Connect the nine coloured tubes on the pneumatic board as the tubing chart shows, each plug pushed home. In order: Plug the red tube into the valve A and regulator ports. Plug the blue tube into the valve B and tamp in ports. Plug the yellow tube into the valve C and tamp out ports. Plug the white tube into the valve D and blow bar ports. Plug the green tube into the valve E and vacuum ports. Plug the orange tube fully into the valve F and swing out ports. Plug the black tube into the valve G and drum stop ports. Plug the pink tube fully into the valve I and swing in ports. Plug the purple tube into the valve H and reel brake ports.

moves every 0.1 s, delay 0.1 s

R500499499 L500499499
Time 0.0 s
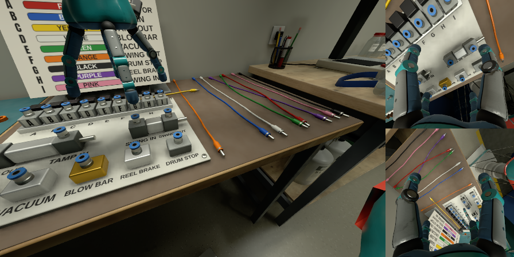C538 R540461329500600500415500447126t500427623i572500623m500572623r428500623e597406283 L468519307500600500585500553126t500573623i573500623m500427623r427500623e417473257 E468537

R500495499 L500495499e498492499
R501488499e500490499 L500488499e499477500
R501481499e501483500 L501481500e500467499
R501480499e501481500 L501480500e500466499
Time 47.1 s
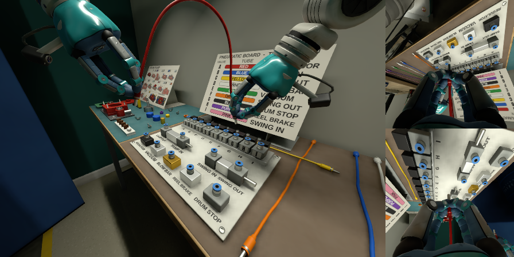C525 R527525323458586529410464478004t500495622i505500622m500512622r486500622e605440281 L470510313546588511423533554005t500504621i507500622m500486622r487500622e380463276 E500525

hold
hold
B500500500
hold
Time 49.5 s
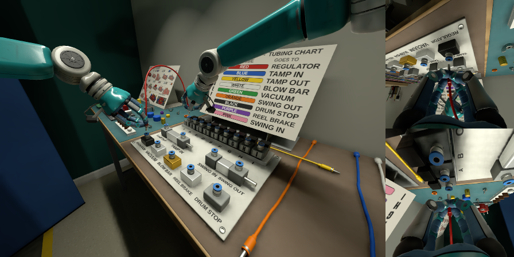C525 R495539379464577553411455506005t500494622i505500622m500512622r486500622e557477296 L457542347561577520427545550006t500505622i507500623m500485622r487500622e383489278 E500525

hold
Rt500507496i489500493m500491495r510500495
Rt500509495i486500492m500489494r512500494
Rt500511493i484500489m500486492r514500492
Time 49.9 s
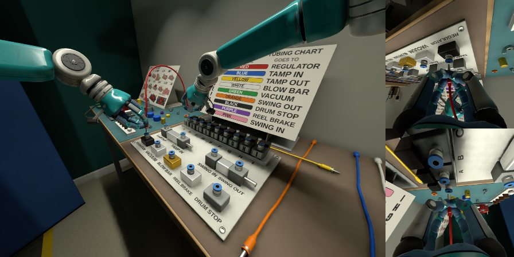C525 R495540379464577553411455506005t500494622i505500622m500512622r486500622e557477296 L457542347561577520427545550006t500505622i507500623m500485622r487500622e383489278 E500525

Rt500512493i482500488m500485491r516500491
Rt500513491i481500486m500483489r518500489
R500499499t500514491i480500485m500482488r519500488 L500500499
R501501498i480500486 L499501498
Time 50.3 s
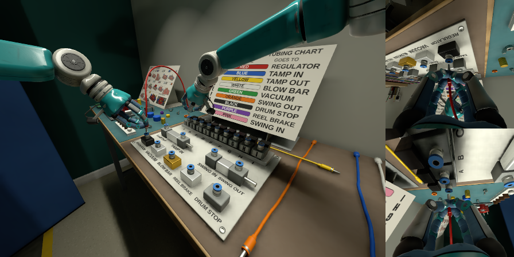C525 R495540379464577553411455506005t500494622i505500622m500512622r486500622e557477296 L457542347561577520426545550006t500505622i507500623m500485622r487500622e383489278 E500525

R500503498 L499503498
R500503499 L499503499
R500503499 L500504499
R501503499 L500503499
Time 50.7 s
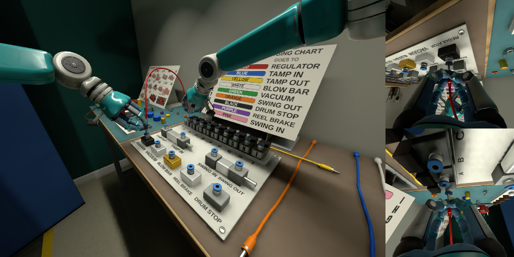C525 R495541379464577553411455506005t500494622i505500622m500512622r486500622e557478296 L457544347561577520426545550006t500505622i507500623m500485622r487500622e383490277 E500525

R500502498 L500502499
R500501498
Lt500494496i487500492m500511494r510500495
Lt500492495i485500491m500514493r512500493
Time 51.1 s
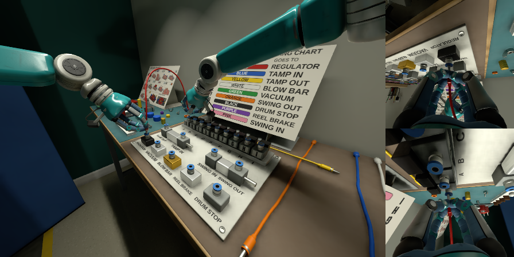C525 R495542379464577554411454506005t500494622i505500622m500512622r486500622e557479296 L457544347561576520427545550006t500505622i507500623m500485622r487500622e383491277 E500525

Lt500491494i483500489m500516492r515500492
Lt500490494i482500488m500517491r516500491
Lt500488492i479500485m500519488r518500489
R501502499 Lm500520488r519500489
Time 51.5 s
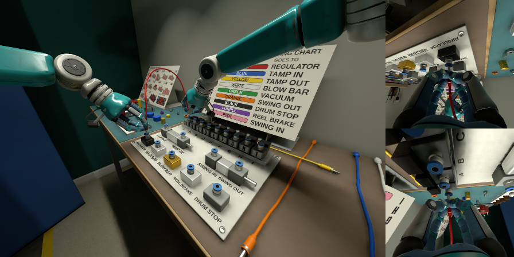C525 R495542379464577554411454506005t500494622i505500622m500512622r486500622e557479296 L457544347561576520427545550005t500504621i506500623m500486622r488500622e383491278 E500525

R501503498 Lr519500488
R500503498
hold
hold
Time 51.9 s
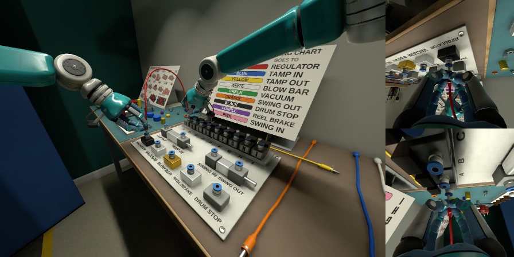C525 R495542379464576554411454506005t500494622i505500622m500512622r486500622e556479296 L457544347561576520427545550004t500503621i506500623m500486622r488500621e383491278 E500525

Rr519500489
hold
R501501498m500482489
R502501498 L499502498
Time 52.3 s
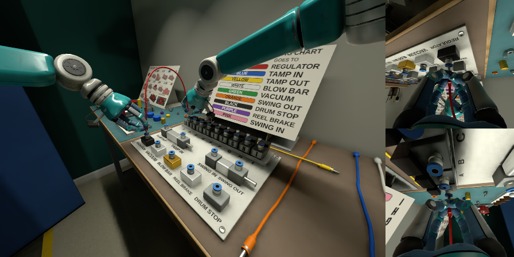C525 R495542379464576554411454506005t500494622i505500622m500512621r486500622e556479296 L457545347561576520427545550004t500503621i506500623m500486622r488500621e383491278 E500525

R503502497 L497503498
R503504497 L497505497
R502505498 L498507498
hold
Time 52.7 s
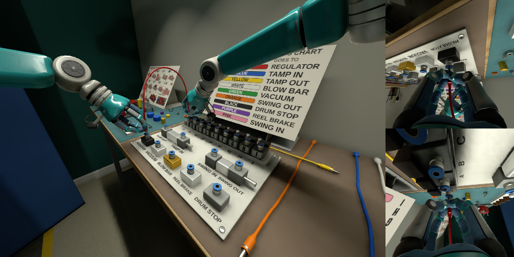C525 R496543379464576554411454506005t500494622i505500622m500513622r486500622e557479296 L456546347561576521427545551004t500503621i506500623m500486622r488500621e383492277 E500525

L499503498
R501502499 L499503498
hold
hold
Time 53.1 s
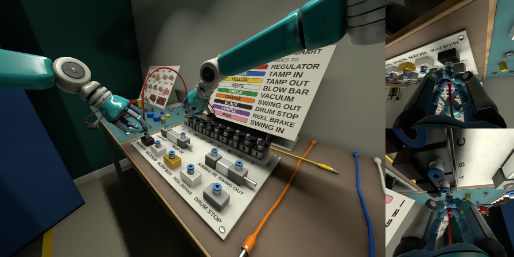C525 R496543379464576554411454506005t500494622i505500622m500513622r486500622e557479296 L456546347562576521427546551004t500503621i507500623m500486622r488500621e383492277 E500525

hold
R501506499t500517489i476500482m500477485r523500485 L499507498t500486490i475500481m500524485r523500485
R501509499t500525480i467500467m500467472r534500472 L499510498t500478481i465500465m500534471r534500471
R502512498t500527476i465500462m500464467r536500467 L499513498t500476479i463500461m500537468r536500467
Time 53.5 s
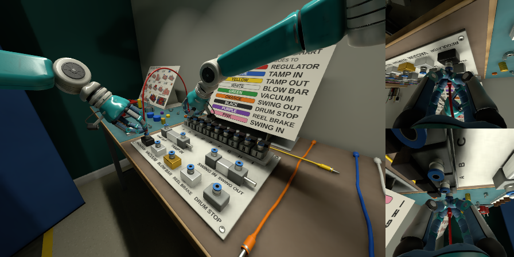C525 R496544379464576554412454506005t500494622i503500621m500513622r486500622e557480296 L456546347562576521427546551002t500502620i506500622m500486621r488500621e383492277 E500525

R502515498r537500467 L499515498i463500460m500537467r536500466
R502517497i467500464 L498517498
R502516497 L498515498i463500461
R501515498 L498516498
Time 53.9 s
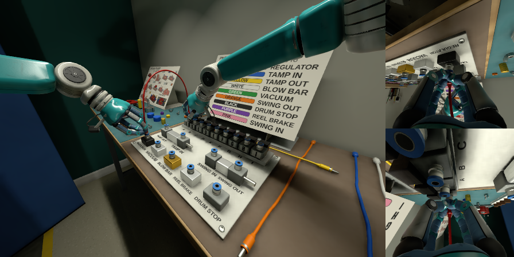C525 R496546380463575555412453505005t500494622i502500620m500512621r486500622e557482297 L456548347562575522427546551001t500501619i506500622m500486621r488500621e383494277 E500525

R501515499 L499516499
hold
R501515498m500464467 L498516498r536500467
hold
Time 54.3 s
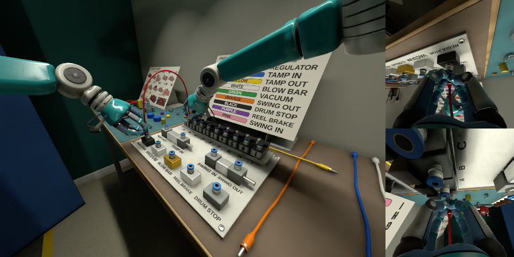C525 R496546380463575555412453505005t500494622i502500620m500512621r486500622e557482297 L456548348563575522427546551001t500501619i506500622m500486621r488500621e383494278 E500525

R501514498 L498515498
R501508499 L498509498
R501502499 L499504498
R501501499 L499502498
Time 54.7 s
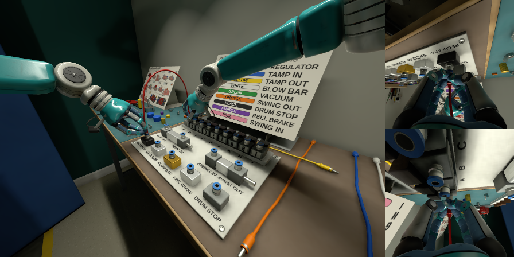C525 R496545379464576554412454505005t500494622i502500620m500512622r486500622e557481296 L456548347562576521427546551001t500501619i506500622m500486621r488500621e383493277 E500525

hold
hold
R501500499t500527477i468500466m500465468r536500468 L499501498t500484487i470500475m500529479r528500479
R501499500t500517486i479500480m500474480r527500480 L499499498t500495496i490500494m500510495r509500495
